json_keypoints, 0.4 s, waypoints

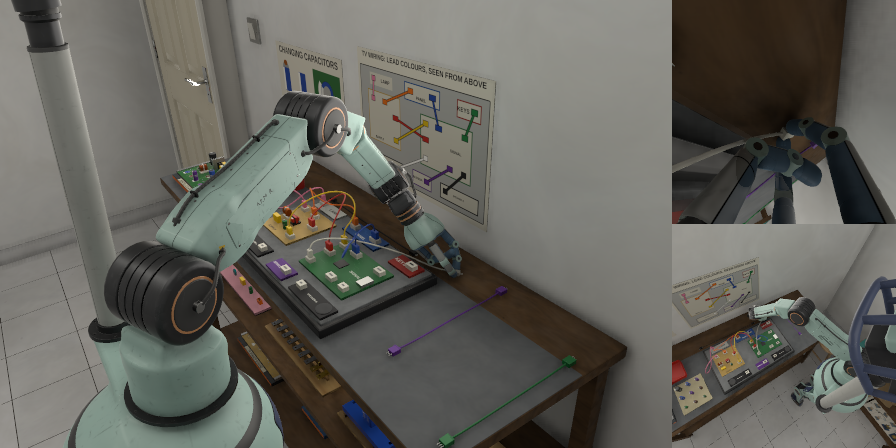R 637 126 11, 31 -50 -80, 42 -69 59, 20, tips 0 28 102, 11 5 146, -13 7 147. Base. Camera -115 -676 758, 43 76 -49, 84 -53 -8
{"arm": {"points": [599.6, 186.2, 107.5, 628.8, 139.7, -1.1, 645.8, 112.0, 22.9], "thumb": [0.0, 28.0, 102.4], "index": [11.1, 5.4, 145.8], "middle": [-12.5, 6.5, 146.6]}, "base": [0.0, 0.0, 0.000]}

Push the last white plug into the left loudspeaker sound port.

{"arm": {"points": [599.4, 186.7, 106.5, 631.6, 135.1, 2.2, 642.4, 117.8, 17.2], "index": [-1.8, 0.3, 138.4], "middle": [-2.9, 1.4, 141.7]}, "base": [-0.1, -0.1, 0.000]}
